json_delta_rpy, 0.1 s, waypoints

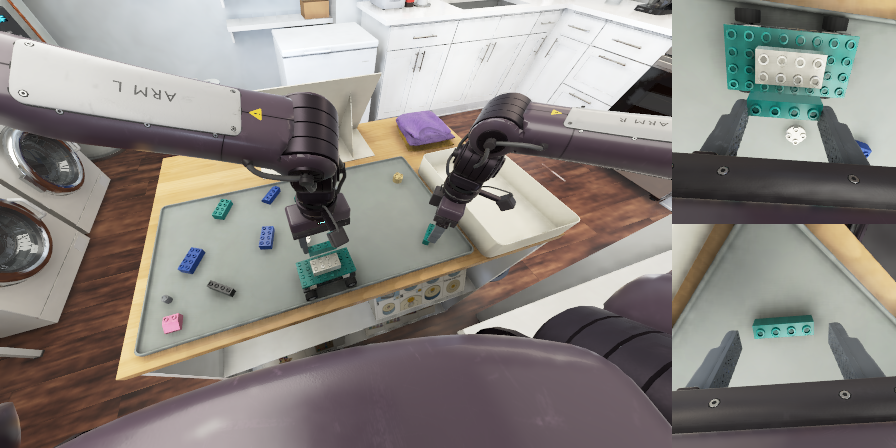R 402 -347 62, 0 0 -100, -77 64 0, 78. L 383 -39 114, 0 0 -100, -13 99 0, 62. Base. Head -12 54. Camera 127 -18 539, 57 -12 -81, -21 -98 0

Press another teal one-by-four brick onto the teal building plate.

{"right": {"position": {"x": -0.2, "y": -0.1, "z": -0.1}, "rotation": {"roll": 0.0, "pitch": 0.0, "yaw": -0.6}}, "left": {"position": {"x": 0.8, "y": 0.7, "z": -1.8}, "rotation": {"roll": -0.2, "pitch": 0.0, "yaw": 0.1}, "grip": 0.48}, "base": {"forward": 0.2, "left": -0.3, "turn_left": 0.0}, "head": {"pan": -0.7, "tilt": 0.0}}
